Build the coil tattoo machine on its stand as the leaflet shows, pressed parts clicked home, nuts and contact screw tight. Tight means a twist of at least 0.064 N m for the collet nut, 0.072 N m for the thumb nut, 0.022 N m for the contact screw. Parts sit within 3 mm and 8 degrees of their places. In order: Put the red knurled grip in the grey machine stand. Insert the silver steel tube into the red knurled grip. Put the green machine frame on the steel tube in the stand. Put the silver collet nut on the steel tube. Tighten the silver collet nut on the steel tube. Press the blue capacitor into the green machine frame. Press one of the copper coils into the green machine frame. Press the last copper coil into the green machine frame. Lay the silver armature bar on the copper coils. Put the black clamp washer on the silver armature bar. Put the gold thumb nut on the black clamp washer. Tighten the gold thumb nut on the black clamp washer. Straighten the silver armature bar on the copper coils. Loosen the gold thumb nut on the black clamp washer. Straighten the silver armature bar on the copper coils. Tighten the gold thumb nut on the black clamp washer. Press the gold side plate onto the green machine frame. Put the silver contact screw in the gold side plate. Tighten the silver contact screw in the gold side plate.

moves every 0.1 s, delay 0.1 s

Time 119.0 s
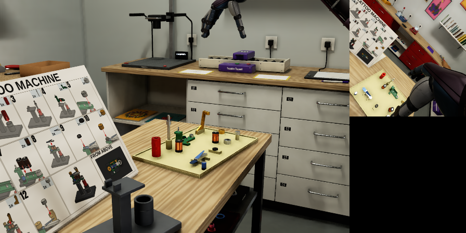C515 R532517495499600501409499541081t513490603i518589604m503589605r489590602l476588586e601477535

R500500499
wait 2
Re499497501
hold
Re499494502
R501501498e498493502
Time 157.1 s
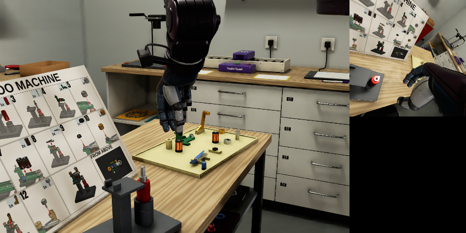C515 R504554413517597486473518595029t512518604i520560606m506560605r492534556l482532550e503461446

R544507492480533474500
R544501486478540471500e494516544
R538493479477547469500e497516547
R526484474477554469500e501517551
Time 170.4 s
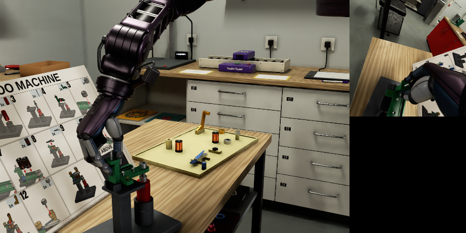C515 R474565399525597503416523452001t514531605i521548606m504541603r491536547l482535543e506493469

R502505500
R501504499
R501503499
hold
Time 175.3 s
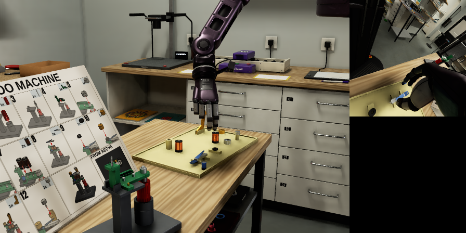C515 R529576497502600504505504400035t512516605i520563605m505563605r492534555l482533550e559479537

R525519546497483501500
R524519545497483501500
R523519542498484500500
R517517531499488500500
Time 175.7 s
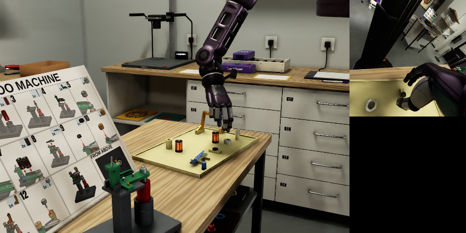C515 R539584516500600500527500404035t512516605i520563605m505563605r492534555l482533550e561483537

R511514521500493500500
R505509510500497500500
R502503502
hold
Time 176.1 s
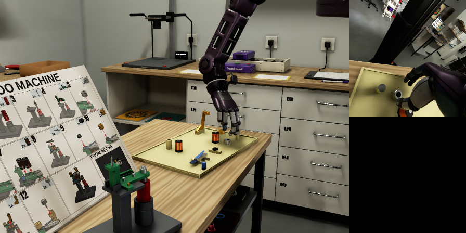C515 R543589524500600498536499407035t512516605i520563605m505563605r492534555l482533550e559486535

hold
hold
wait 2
R499500499
hold
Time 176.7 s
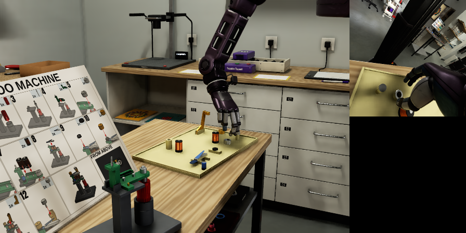C515 R543589523500600499536499407035t512516605i520563605m505563605r492534555l482533550e559486535

hold
hold
R498505499
R497511499
R498514499
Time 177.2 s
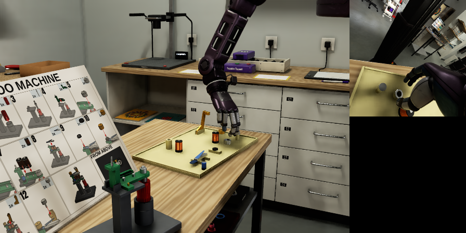C515 R542591523500600499536499407035t512516605i520563605m505563605r492534555l482533550e558488534

R499513499
R500511498
R499507498
R500504499
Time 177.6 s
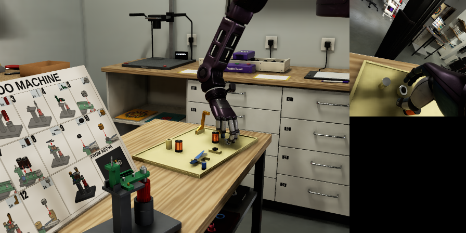C515 R542596523500600499536499407035t512516605i520563605m505563605r492534555l482533550e556493532

hold
hold
Rt500507500i500495500m500495500
hold
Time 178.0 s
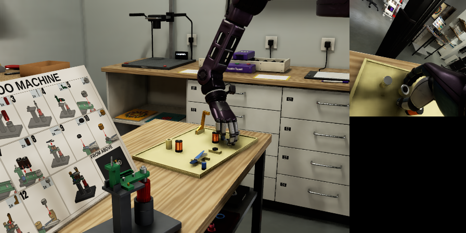C515 R542597523500600499536499407033t512517605i520562605m505562605r492534555l482533550e556493532

Ri500495500
Rt500505500i500494500m500495500
Rt500505500i500495500
Ri500494500m500495500
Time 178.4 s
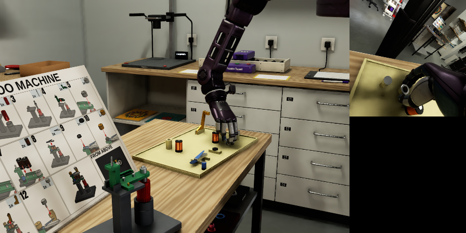C515 R542597523500600499536499407019t512524605i520555606m505556605r492534555l482533550e556493532

Rm500495500
Rt500500499i500499499m500495500
R500499499t501503499i500497499m500499500
R500497499t501509498i499496499m500499499r500500499l501500499e505500501
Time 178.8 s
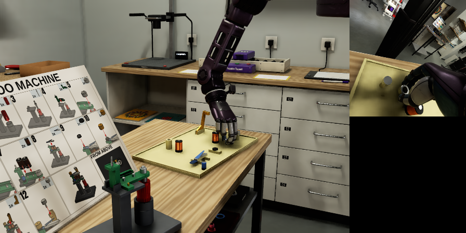C515 R542597523500600499536499407017t512523605i520553605m505552606r492534555l482533550e556493532

R499494499t501511498r500500497l501500498e506498502
R500491499t501508498e506494504
R500489498i499495499l500500498e505493504
R500492498m500497499r500500498l500500498
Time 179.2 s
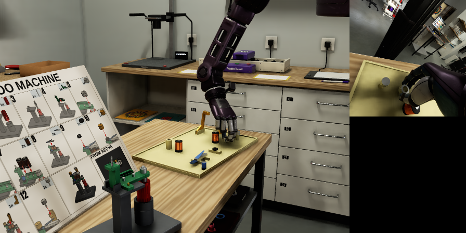C515 R541593523500600499536499407015t512526604i520554606m506554605r492534553l482533548e559491534

Rr500500498l500500498
Rl500500498
Rr500501498
Rl500501499
R497497493l500501499
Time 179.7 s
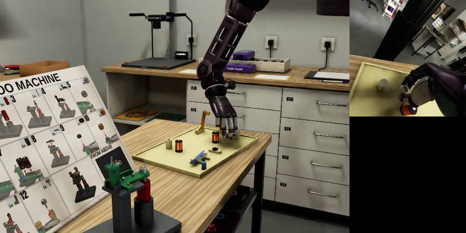C515 R542593523500600499536499407015t512525604i520553606m506554605r492534550l482534546e559490534

R491492482500499500500t501507498r500501499
R485487468500498500500i499494498
R481485456500497500500t501508498l500500499
R478484449500497500500m499497498
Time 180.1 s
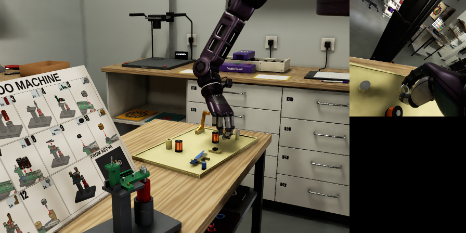C515 R536589512500600499538499408015t512525604i520553606m506553605r492535549l482534545e557488534

R478484448500497500500r500500499
R477485448500497500500
R476486448500496500500m500497499e477503490
R475487448500496501500e473504487
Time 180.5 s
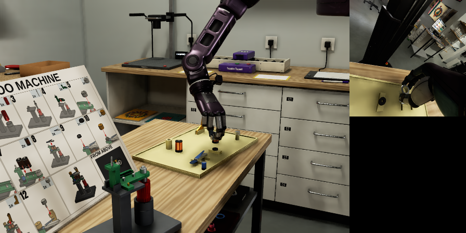C515 R527583491500600499543499410015t512525604i520553606m505553604r492535549l482534544e551488532

R475489448500497501500e471506484
R475489448499497500500e470507481
R476487449499497500500
R476485450500497500500
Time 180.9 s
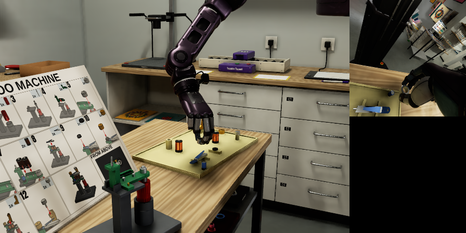C515 R516578471500600499547499412015t512525604i520553606m505553604r492535548l482534544e538491524

R477486449500496500500
R477487450500496500500
R476489451500497501500e469503468
R474488450500497501500e469501464
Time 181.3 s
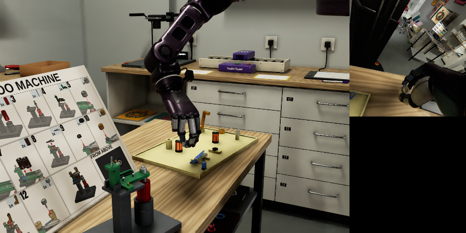C515 R506573451500600499551500414015t512525604i520553606m505553604r492535548l482534544e525493512

R475488450500497501500e471501462
R476488450499496500500e473502460
R477489452499496500500
R478490452500497501500
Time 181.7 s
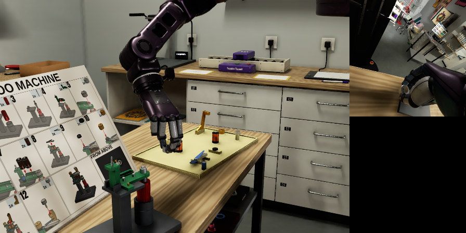C515 R495568431500600498556499417015t512525604i520553606m505553604r492535548l482534544e514494496

R481492452500497501500
R484495456
R487498465500498501500
R492499478500499501500
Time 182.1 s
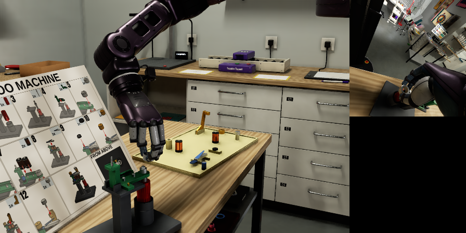C515 R488566414499600499559499419015t512525604i520553606m505553604r492535548l482534544e508495479

R497500490
hold
hold
hold
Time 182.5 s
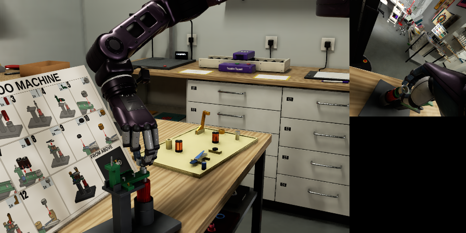C515 R487566412499600499559499419015t512525604i520553606m505553604r492535548l482534544e508496476

hold
R501499499
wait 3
R502500497501500501500
R503501496
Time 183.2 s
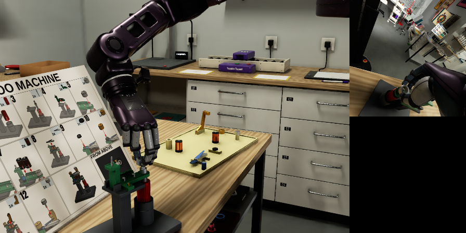C515 R487566412499600499559500419015t512525604i520553606m505553604r492535548l482534544e508496476

R503501496501500501500
R502502497
R501502498
R501503498
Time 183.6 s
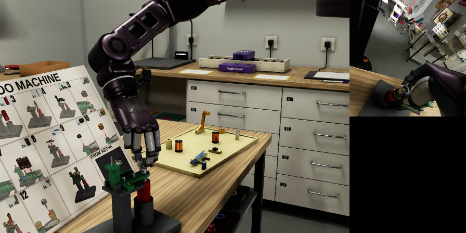C515 R487567411498600500559501419015t512525604i520553606m505553604r492535548l482534544e508496476

hold
R501501499
R501502499e499498497
R501504499
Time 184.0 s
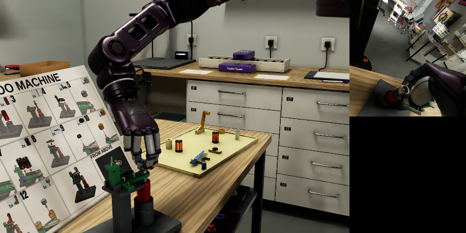C515 R487568411498600500559501419015t512525604i520553606m505553604r492535548l482534544e508496475

hold
hold
R501502499
hold
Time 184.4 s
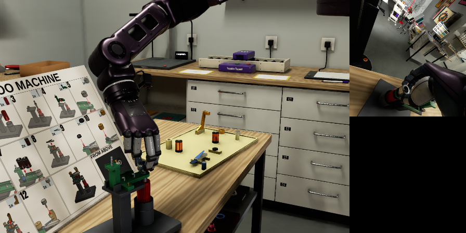C515 R487569410498600500559501419015t512525604i520553605m505553604r492535548l482534544e508496474

hold
R501497499
R501494500
R501494501
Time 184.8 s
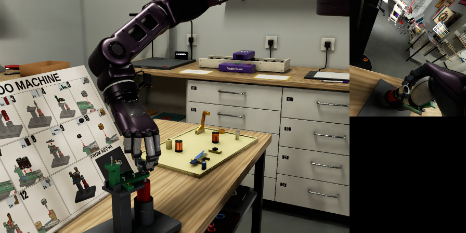C515 R487568410498600500559501419015t512525604i520553605m505553604r492535548l482534544e508496475

R500497501499500501500
R501500501
R501503500
R501504499
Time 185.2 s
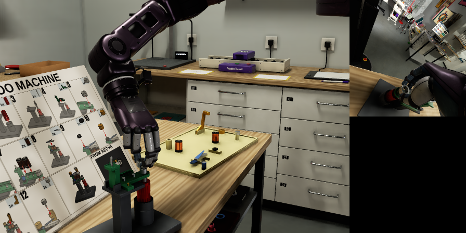C515 R487567411497600499559501419015t512525604i520553605m505553604r492535548l482534544e508496476

R501503499
R501503499m500498500
R501503499
R501504498
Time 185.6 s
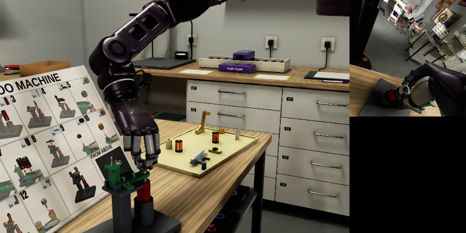C515 R487569411497600499559501419015t512525604i520552605m505553605r492535548l482534544e508496475

R501505498
hold
hold
hold
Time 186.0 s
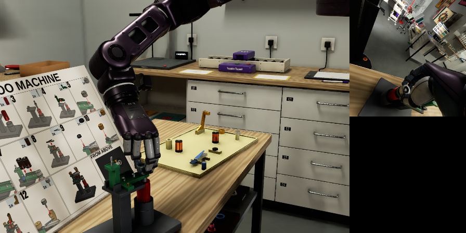C515 R487570411497600499559501419015t512525604i520552605m505553605r492535548l482534544e508497475

R501501499500520500500t501510497i499494498m500497498
R502501499499539500500t501511497m500496498r500501499l500501499e503492530
R502500500498541500500t501512497e501487528
R502500500498533500500t502511497i499494498e497482515
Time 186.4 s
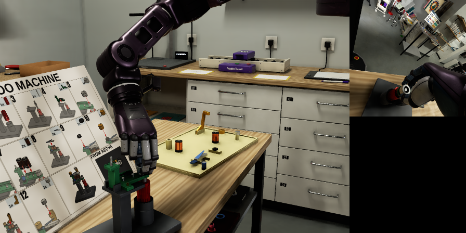C515 R487570411496600500529501404014t511526604i520552605m505553605r492536548l482535544e509494483

R501500499499528501500t503511497
R501500499500526500500e494480502
R502500499499525499500e500496506
R502500498499525499500e509515514
